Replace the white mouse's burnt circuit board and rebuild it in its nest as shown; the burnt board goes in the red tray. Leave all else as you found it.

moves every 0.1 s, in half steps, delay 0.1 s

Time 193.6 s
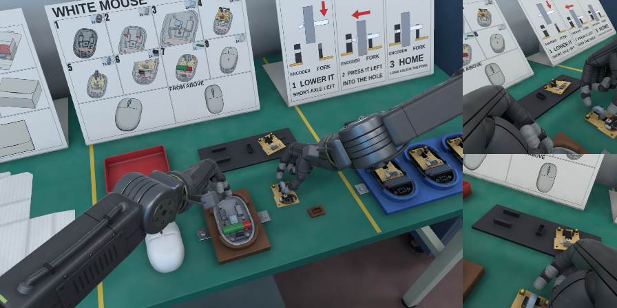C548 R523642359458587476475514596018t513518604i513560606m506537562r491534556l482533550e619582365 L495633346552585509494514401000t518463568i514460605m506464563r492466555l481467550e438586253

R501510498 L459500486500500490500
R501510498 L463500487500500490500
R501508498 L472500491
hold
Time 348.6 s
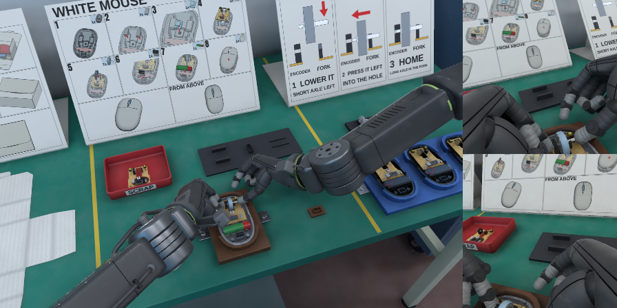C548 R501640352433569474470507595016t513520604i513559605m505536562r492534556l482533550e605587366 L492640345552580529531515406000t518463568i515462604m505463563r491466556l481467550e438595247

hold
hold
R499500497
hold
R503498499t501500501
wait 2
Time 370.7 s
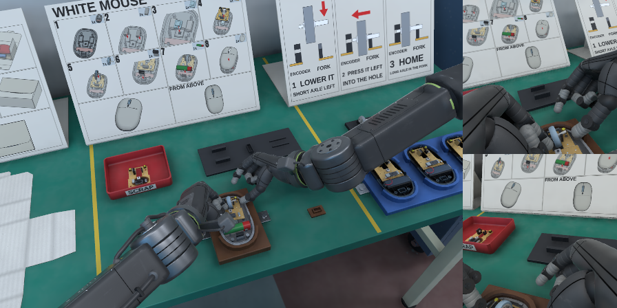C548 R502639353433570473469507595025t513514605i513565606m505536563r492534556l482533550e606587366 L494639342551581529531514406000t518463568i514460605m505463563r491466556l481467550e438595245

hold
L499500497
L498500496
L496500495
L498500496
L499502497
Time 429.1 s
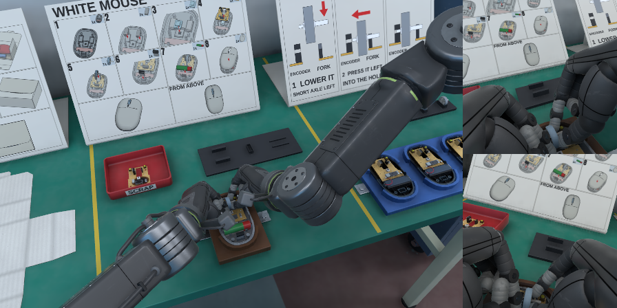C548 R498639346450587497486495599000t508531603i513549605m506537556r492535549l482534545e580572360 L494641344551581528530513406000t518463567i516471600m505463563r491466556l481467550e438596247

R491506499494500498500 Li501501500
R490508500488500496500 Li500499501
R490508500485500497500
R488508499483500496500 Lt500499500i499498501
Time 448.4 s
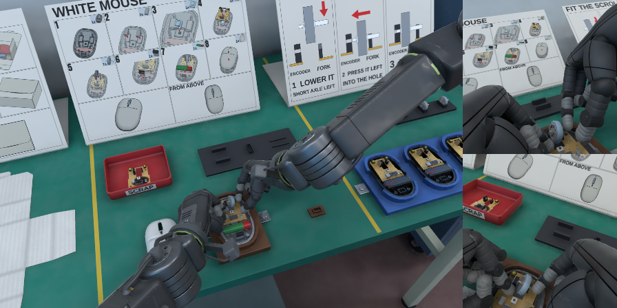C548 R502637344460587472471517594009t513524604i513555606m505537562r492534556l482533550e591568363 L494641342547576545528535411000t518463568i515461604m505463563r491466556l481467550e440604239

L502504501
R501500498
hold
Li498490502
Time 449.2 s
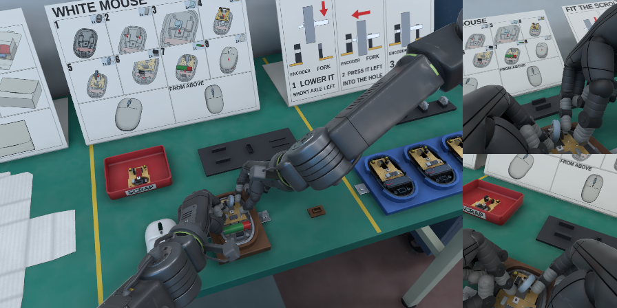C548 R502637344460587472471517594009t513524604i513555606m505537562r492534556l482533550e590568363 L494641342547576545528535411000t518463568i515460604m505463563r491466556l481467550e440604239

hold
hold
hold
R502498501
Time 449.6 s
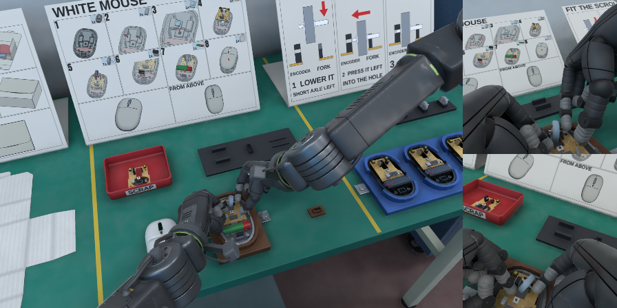C548 R502637344460587472471517594009t513524604i513555605m505537562r492534556l482533550e590569363 L494640342547576545528535411000t518463568i515460605m505463563r491466556l481467550e440604239

hold
hold
R502498501
hold
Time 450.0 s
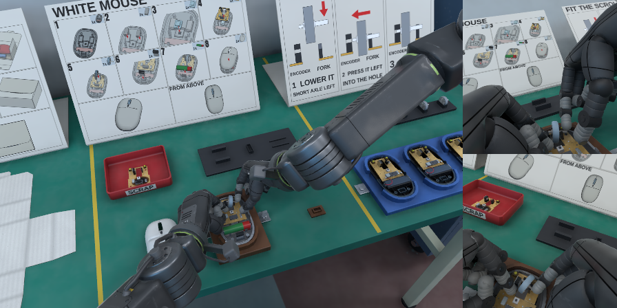C548 R502637344460587472471517594009t513524604i513554605m505537562r492534556l482533550e590568363 L494640342547576545528535411000t518463568i515460605m505463563r491466556l481467550e440604239

R502498501
R502498501
R502496501
R501494503
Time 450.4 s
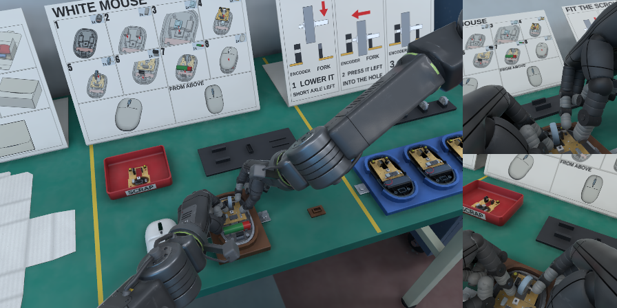C548 R502637344460587472471517594009t513524604i513554605m505537562r492534556l482533550e591568363 L494640342547576545528535411000t518463568i515460605m505463563r491466556l481467550e440604239

R499492504
hold
hold
hold
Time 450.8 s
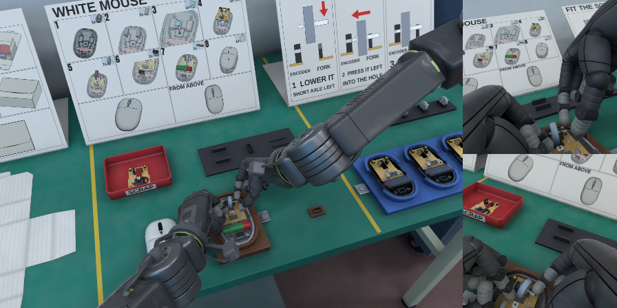C548 R501636345460587472471517594009t513524604i513554605m505537562r492534556l482533550e591568363 L494640342547576545528535411000t518463568i515460605m505463563r491466556l481467550e440604239

hold
hold
R504500501
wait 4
R501500503503500502500t500505500i500497500
R499500504506500502500
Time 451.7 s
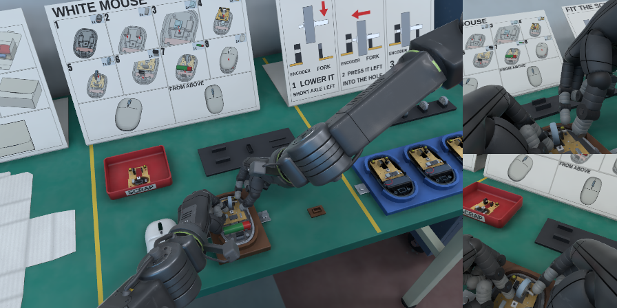C548 R502636345460587472471517594009t513524604i513554605m505537562r492534556l482533550e591568363 L494640342547576545528535411000t518463568i515460605m505463563r491466556l481467550e440604239

R501500506508500503500t500505500i500497500e495496497
R500502507511500502500t500505500i500497500
R500500507509500504500t500504500i500497500
R497500508511500502500t500504500i500496500
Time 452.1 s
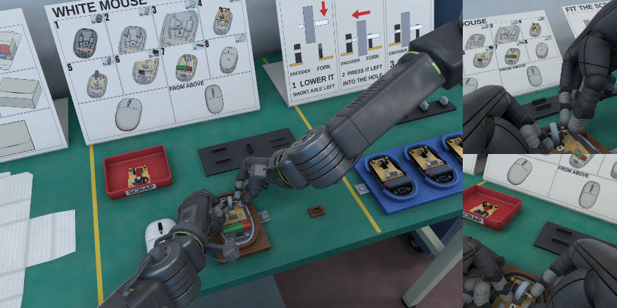C548 R502636345458588475471513595002t513530605i513550605m505537562r492534556l482533550e590567363 L494640342547576545528535411000t518463568i515460605m505463563r491466556l481467550e439604239

R498500506509500504500t500505500
R498502506509500504500i501496500
Rt500503500i501496500
Rt500502500i501496500
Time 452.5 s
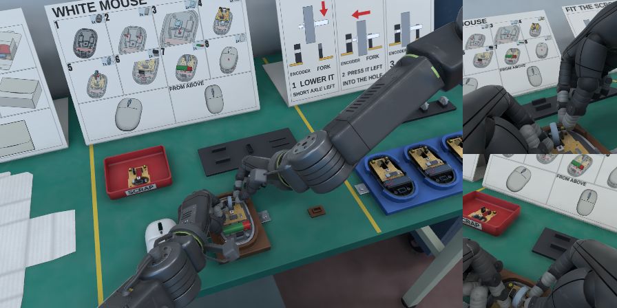C548 R501636347457588481470507595000t513535605i514547605m505537562r492534556l482533550e590568363 L494640342547576545528535411000t518463568i515460604m505463563r491466556l481467550e439604239

Rt500504499i500497499
Rt501510497i501493497m500500498r500500498l500500498
Ri501492497m500500497l501500498
Rr500500497l501500498 Li497490502
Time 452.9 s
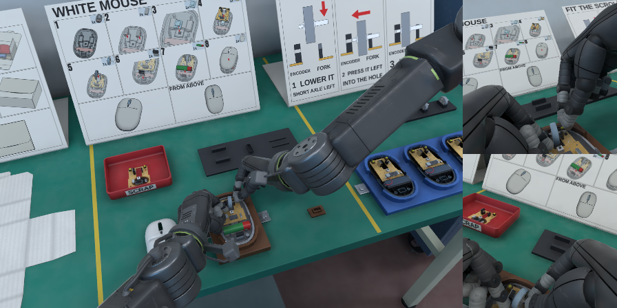C548 R501636347456588482470505595000t513536605i514545605m505537561r492534555l482533549e589568363 L494640342547576545528535411000t518463568i515460604m505463563r491466556l481467550e439604239

Rm500500497l501500498
Rr500500498l500500498 Li497489502
Rm500500497r500500498l500500498
R503498499
R507498500497500498500t501504498i501495498m500499500 Li497488503
R510498500492500497500t500497499i500501499m500499504r500500502l500500502
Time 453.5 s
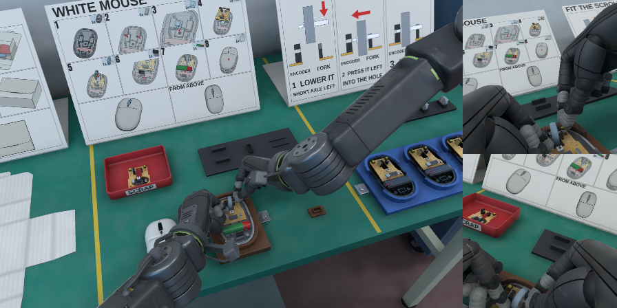C548 R501636347456588482470505595000t513537605i514545606m505537556r492534551l482533546e590568363 L494641342547576545528535411000t518463568i515460604m505463563r491466556l481467550e439604239

R513496499488500496500t500493500i499505500m500500505r500500504l500500503
R514496497485500497500t500493500m500500502
R512498496486500495500m500500502
R508502496486500495500m500500502l500500502 Li497489502
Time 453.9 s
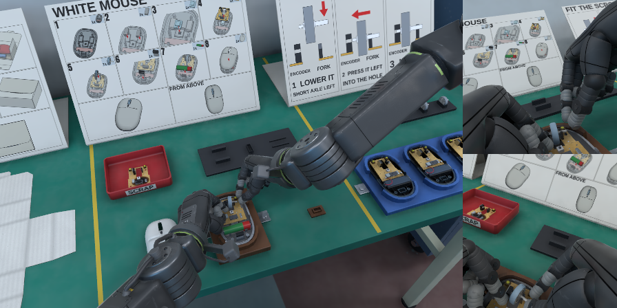C548 R502636347458588477471511595000t513531604i513548605m505537560r492534554l482533548e592567363 L494640342547576545528535411000t518463568i514460605m505463563r491466556l481467550e439604239

R506504495486500495500
R505504493486500495500l500500501
R505502493486500495500 Li497488503
R505502493488500496500 Li497489503
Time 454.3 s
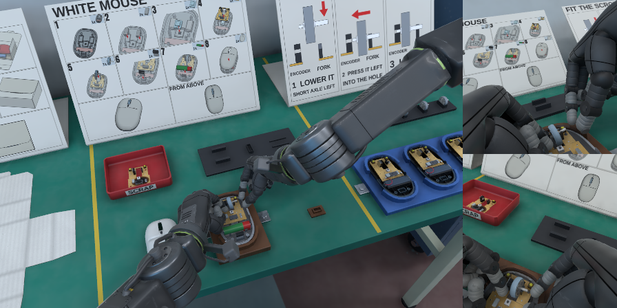C548 R504636345460587470471520594002t513529604i513550606m505537562r492534555l482533550e593567363 L494640342547576545528535411000t518463568i515460604m505463563r491466556l481467550e439604239

R504504498491500499500
R503506499 Li498491503
R502508501 Li498492503
R500508500 Li498493502
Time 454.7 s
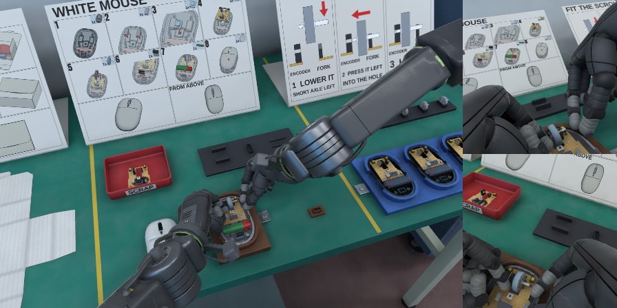C548 R504637345462585465472525592002t513529604i513550606m505537562r492534555l482533550e594568364 L494640342547576545528535411000t518463568i515460604m505463563r491466556l481467550e439604239

R502508501 Li498494502
R502506501 Li499495502
hold
Li499496501
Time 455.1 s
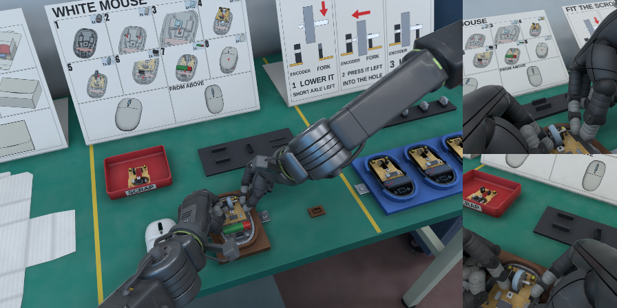C548 R504638345462585465471526592002t513529604i513550606m505537562r492534555l482533550e593568364 L494640342547576545528535411000t518463568i515461604m505463563r491466556l481467550e439604239

hold
Li499495501
Li498493502
Li499496501
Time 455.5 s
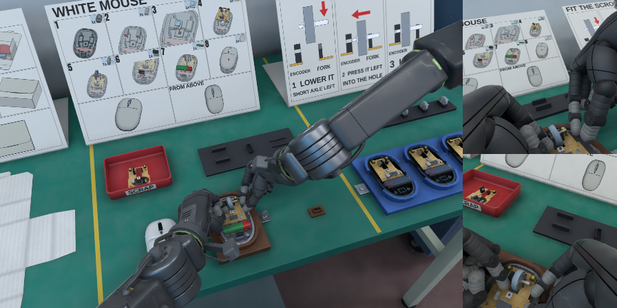C548 R504638345462585465472526592002t513529604i513550606m505537562r492534555l482533550e593569364 L494640342547576545528535411000t518463568i515461603m505463563r491466556l481467550e439604239

Li498493502
Li499499501
R501498503 Li499495502
R499494504 Li500501500
R499492504
R499492504 Li500499500
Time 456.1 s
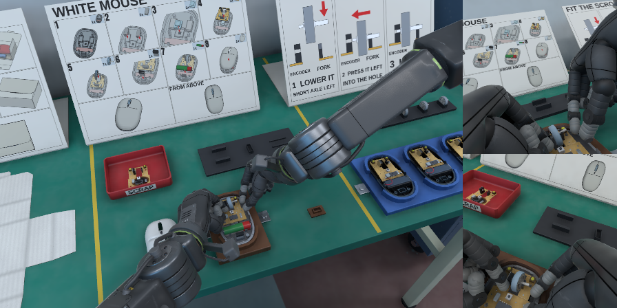C548 R504638345462585465471526592002t513529604i513550606m505537562r492534555l482533550e593568364 L494640342547576545528535411000t518463568i515462604m505463563r491466556l481467550e439604239

R499494502 Li500501500
hold
R498496499 Li500501499
R498496499 Li500502499
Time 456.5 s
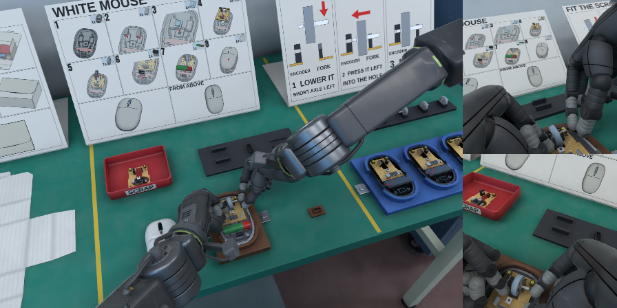C548 R503637346462585465472526592002t513529604i513550606m505537562r492534555l482533550e593568364 L494640342547576545528535411000t518463568i515462604m505463563r491466556l481467550e439604239

hold
R500498500 Li500503499
Li501504498
hold
hold
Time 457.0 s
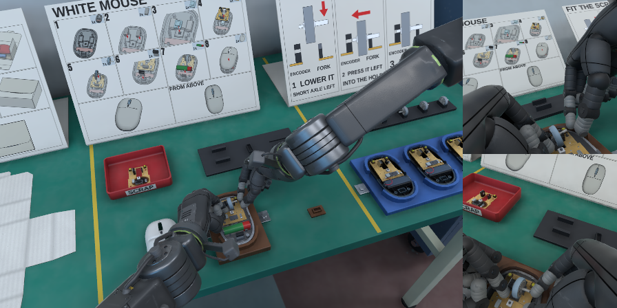C548 R503637346462585465472526592002t513529604i513550606m505537562r492534555l482533550e593568364 L494641343547576545528535411000t518463568i515464603m505463563r491466556l481467550e439604239

Li500502499
hold
Li500502499
R501500498
hold
R499502497
Li500503499
hold
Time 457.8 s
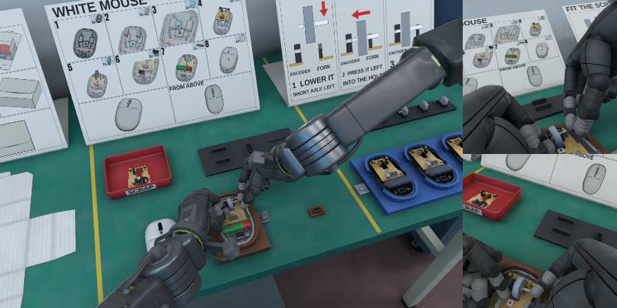C548 R503637345462585465472526592002t513529604i513550606m505537562r492534555l482533550e593568364 L494640343547576545528535411000t518463568i515465602m505463563r491466556l481467550e439604240

R501500498
R501502498
hold
Li500502499
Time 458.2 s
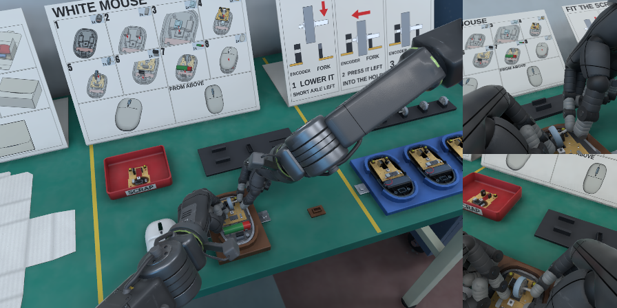C548 R502637345462585465472526592002t513529604i513550606m505537562r492534555l482533550e593568364 L494640343547576545528535411000t518463568i515466602m505463563r491466556l481467550e439604239

R500500500 Li500501499
hold
Li500500499
R501500498 Li500501500
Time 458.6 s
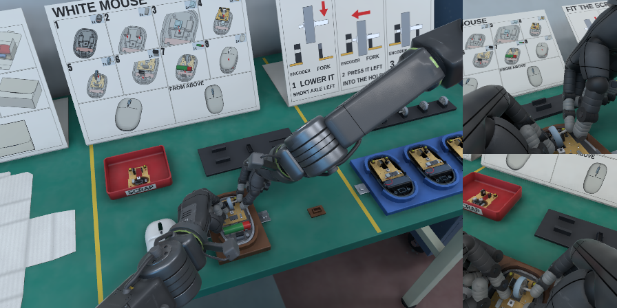C548 R502637345462585465472526592002t513529604i513549605m505537562r492534555l482533550e592568364 L494641343547576545528535411000t518463568i515465602m505463563r491466556l481467550e439604239

hold
Ri500501500
hold
Li500500499
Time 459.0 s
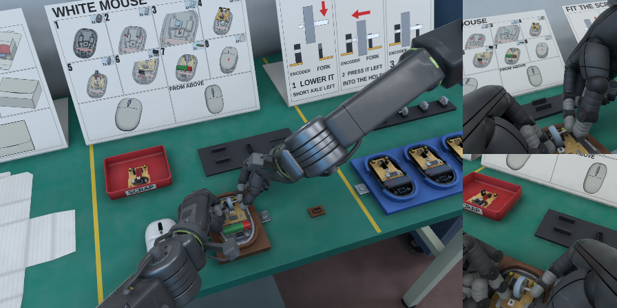C548 R502637345462585465472525592002t513529604i513550605m505537562r492534555l482533550e592568364 L494641342547576545528535411000t518463568i515465603m505463563r491466556l481467550e439604239

hold
Li500499500
hold
hold
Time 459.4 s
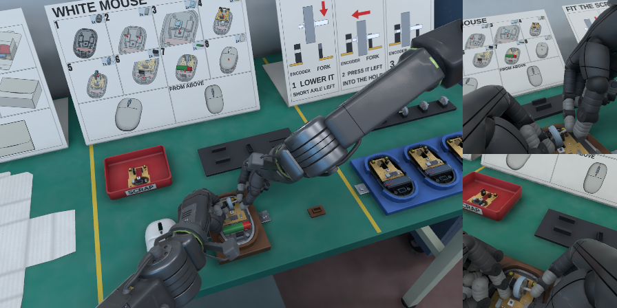C548 R502637345462585465472526592002t513529604i513550605m505537562r492534555l482533550e592568364 L494641343547576545528535411000t518463568i515465602m505463563r491466556l481467550e439604239

Li500501500
R501498498
R501496498i500501500 Li500502499
hold
hold
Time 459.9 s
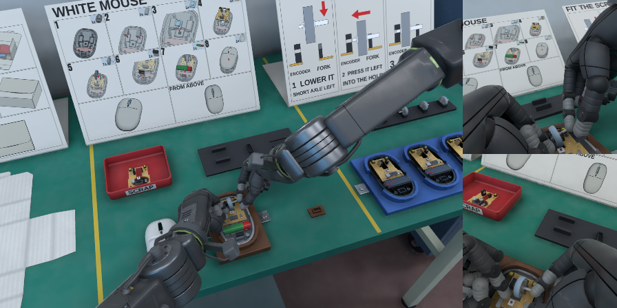C548 R502637345462585465472526592003t513529604i513550605m505537562r492534555l482533550e592568363 L494641343547576545528535411000t518463568i515465602m505463563r491466556l481467550e439604239

R500498500
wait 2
R501500498
Li500502499
R501502498i500499500
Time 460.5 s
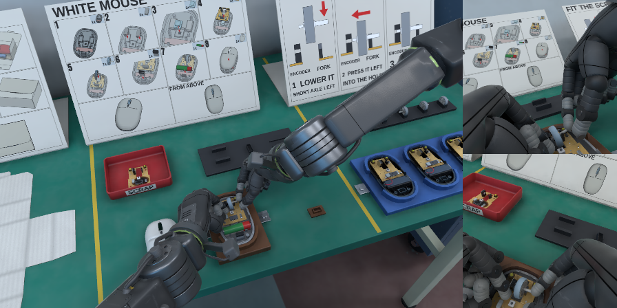C548 R502637345462585465472526592003t513529604i513551605m505537562r492534555l482533550e592568363 L494641343547576545528535411000t518463568i515465602m505463563r491466556l481467550e439604239

R501502498
Li500503499
hold
hold
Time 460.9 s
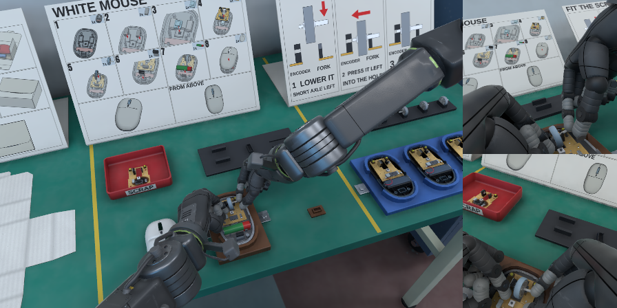C548 R502637345461585465472525592002t513528604i513550605m505537562r492534555l482533550e592568363 L494641343547576545528535411000t518463568i515465602m505463563r491466556l481467550e439604239

hold
R499502497
Li500502499
Ri500500501 Li500501499
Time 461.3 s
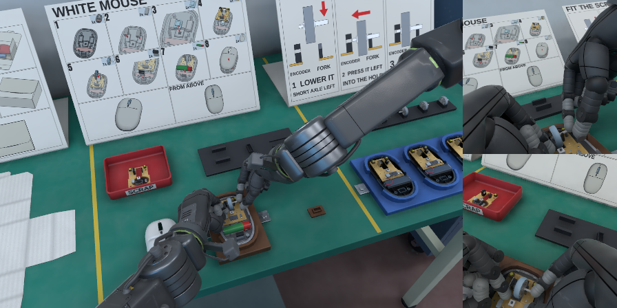C548 R502637345461585465472525592002t513528604i513550605m505537562r492534555l482533550e592568363 L494641343547576545528535411000t518463568i515466602m505463563r491466556l481467550e439604239

hold
R502502497 Li500500499
Li500501500
Li500501500
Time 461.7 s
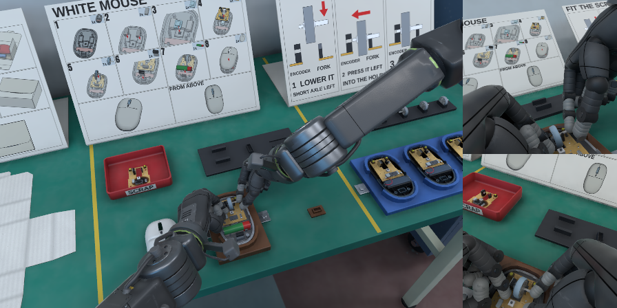C548 R502637345461585465472525592002t513528604i513549606m505537562r492534555l482533550e592568363 L494641343547576545528535411000t518463568i515465602m505463563r491466556l481467550e439604239

hold
Ri500502500
hold
hold
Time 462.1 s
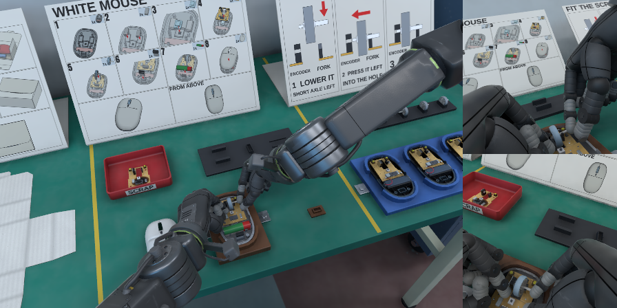C548 R502638345461585465472525592002t513528604i513549606m505537562r492534555l482533550e592568364 L494641343547576545528535411000t518463568i515465602m505463563r491466556l481467550e439604239

Ri499502500
R500498500 Li500499500
Ri499502500
R503498499i499502500
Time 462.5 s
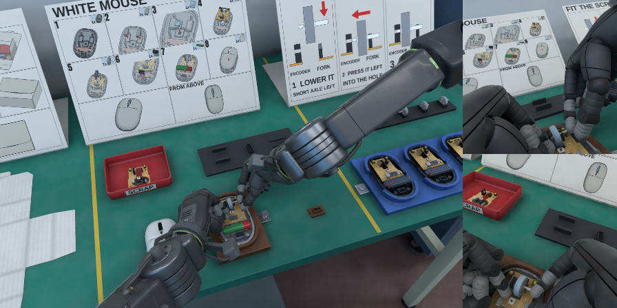C548 R502638345462585465472525592002t513528604i513549605m505537562r492534555l482533550e592568364 L494641343547576545528535411000t518463568i515465602m505463563r491466556l481467550e439604239

R503498499
R501496498 Li499500500
R500494500i500501500 Li500501500
R500494500i500499500
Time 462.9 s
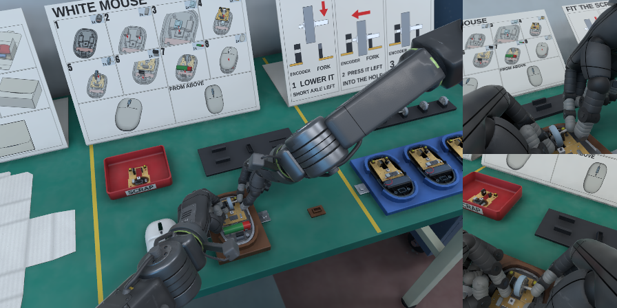C548 R502637345462585465471526592003t513528604i513551605m505537562r492534555l482533550e592568364 L494641342547576545528535411000t518463568i515465602m505463563r491466556l481467550e439604239

R498494499 Li500502499
hold
R498496499
R498498499 Li500501500
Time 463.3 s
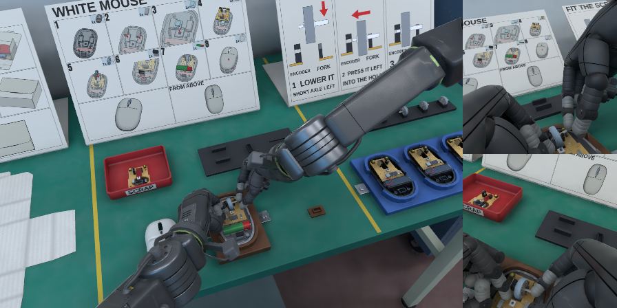C548 R502636345462585465472526592003t513528604i513551605m505537562r492534555l482533550e592568363 L494641343547576545528535411000t518463568i515465602m505463563r491466556l481467550e439604239

Re494492498
hold
hold
Li500500499
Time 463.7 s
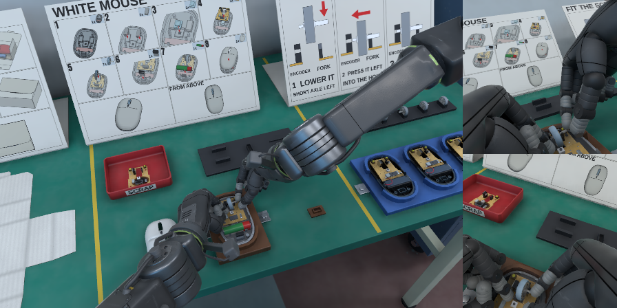C548 R502636345462585465471526592002t513528604i513550605m505537562r492534555l482533550e592567363 L494641342547576545528535411000t518463568i515465603m505463563r491466556l481467550e440604239

hold
Li499497501
hold
Li499498501
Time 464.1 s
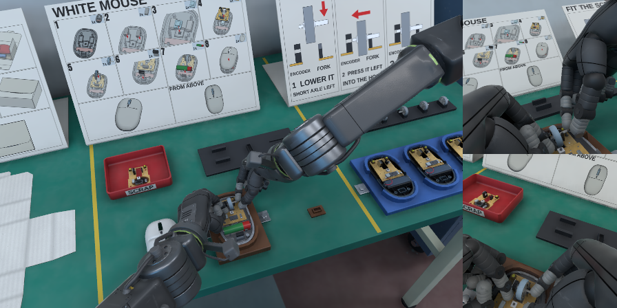C548 R502636345462585465472526592002t513528604i513550605m505537562r492534555l482533550e591567363 L494641343547576545528535411000t518463568i515465602m505463563r491466556l481467550e440604239

hold
Li499500500
hold
Li500500499
R502500501
Li500501500
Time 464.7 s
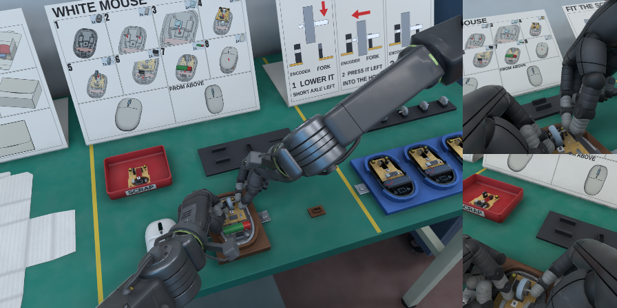C548 R502636345462585465472526592002t513528604i513550605m505537562r492534555l482533550e591567363 L494641342547576545528535411000t518463568i515464603m505463563r491466556l481467550e440604239

Li500502500
R502500501 Li500501500
Li500502499
hold
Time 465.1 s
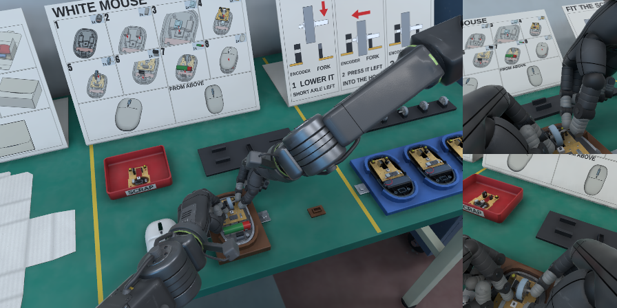C548 R502636345462585465472526592002t513528604i513550605m505537562r492534555l482533550e592567363 L494641342547576545528535411000t518463568i515464603m505463563r491466556l481467550e440604239

R503500499
hold
hold
R501500498 Li500502499
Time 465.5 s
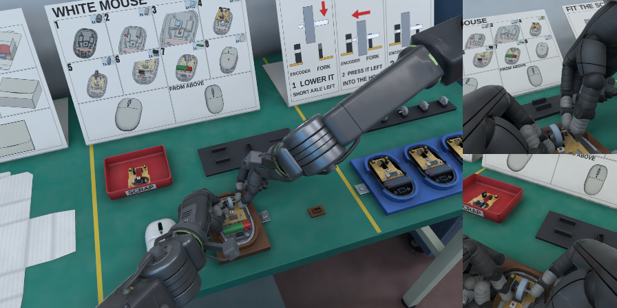C548 R502637345462585465472526592002t513528604i513550605m505537562r492534555l482533550e592567363 L494641343547576545528535411000t518463568i515464603m505463563r491466556l481467550e440604239

hold
hold
hold
Li500503499
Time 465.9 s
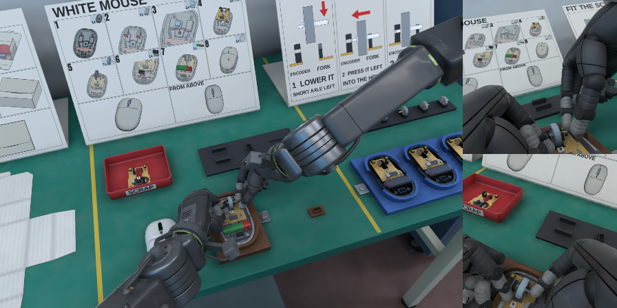C548 R502637345462585465472526592002t513528604i513550605m505537562r492534555l482533550e592567363 L494641343547576545528535411000t518463568i515465603m505463563r491466556l481467550e440604239

R500500500
hold
Li501503498
R501500498
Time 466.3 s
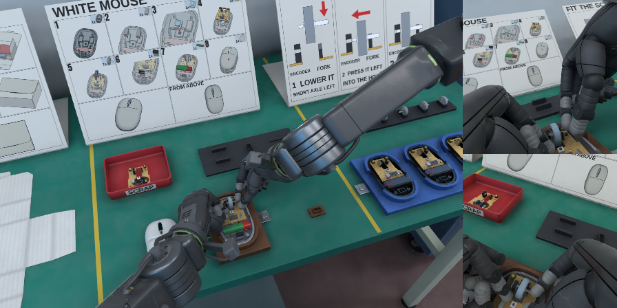C548 R501637345462585465472526592002t513528604i513550605m505537562r492534555l482533550e591567363 L494641343547576545528535411000t518463568i515465603m505463563r491466556l481467550e440604239

hold
R501498498
hold
hold
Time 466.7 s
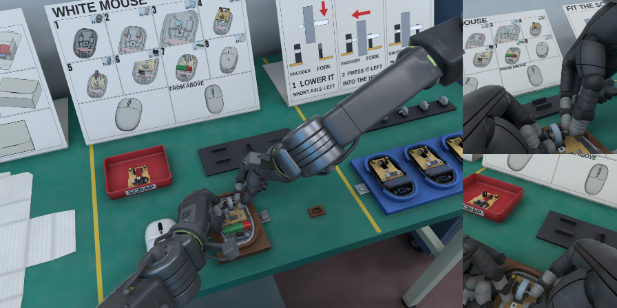C548 R501637345462585465472526592002t513528604i513550605m505537562r492534555l482533550e591567363 L493641343547576545528535411000t518463568i516466602m505463563r491466556l481467550e440604239

Li500503499
hold
hold
Li500502499
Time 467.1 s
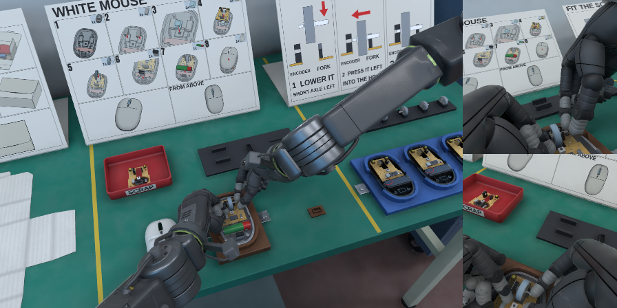C548 R501637345462585465472526592002t513528604i513550605m505537562r492534555l482533550e591567363 L494641343547576545528535411000t518463568i516466602m505463563r491466556l481467550e440604239

hold
R507500500
R512500501 Li500502499
R512502501 Li499501499
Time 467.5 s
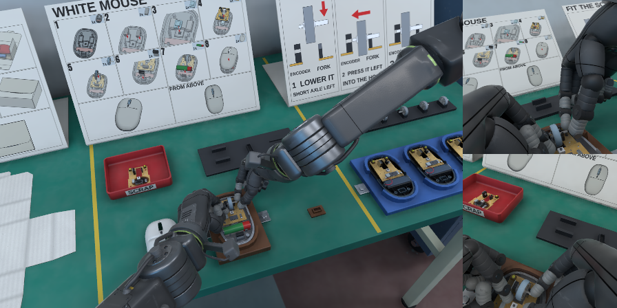C548 R501637345462585465472526592002t513528604i513550605m505537562r492534555l482533550e591567363 L494641343547576545528535411000t518463568i516466602m505463563r491466556l481467550e440604239

R507504500
R504506498
R502506497
hold
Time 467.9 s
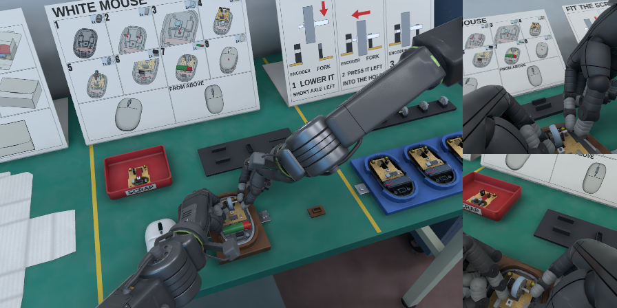C548 R503638346461585465471525592002t513528604i513550605m505537562r492534555l482533550e592567364 L494641343547576545528535411000t518463568i515465602m505463563r491466556l481467550e440604239

R501502498
hold
R500500500
Li500502499
hold
Li500503499
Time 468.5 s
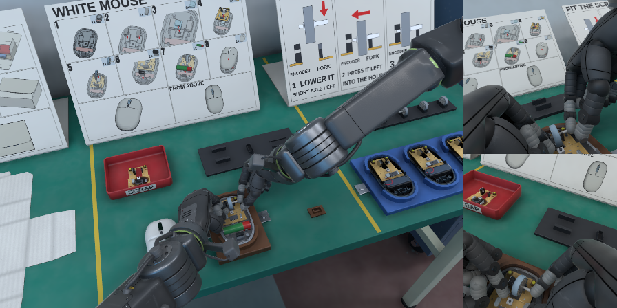C548 R503638345462585465472526592002t513528604i513550605m505537562r492534555l482533550e592568364 L494641343547576545528535411000t518463568i516466602m505463563r491466556l481467550e440604239

R499500497
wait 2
R500498500 Li500502499
hold
Li500501499
hold
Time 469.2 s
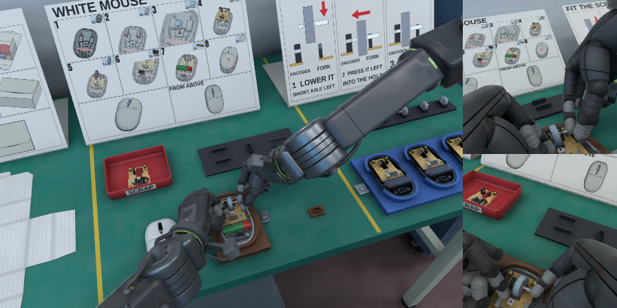C548 R502638345462585465472526592002t513528604i513550605m505537562r492534555l482533550e592568364 L494641343547576545528535411000t518463568i516466602m505463563r491466556l481467550e440604239

Li499500500
hold
R499498497
hold
hold
